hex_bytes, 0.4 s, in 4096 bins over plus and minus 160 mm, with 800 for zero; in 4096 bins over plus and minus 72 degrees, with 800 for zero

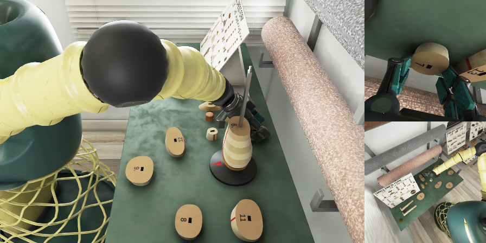R 251 667 726, 68 73 6, -8 -1 100, 57. Base. Camera 698, 0 66 75, 100 -1 0

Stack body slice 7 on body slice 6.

67C7FF6518097FF80B9EE800800800
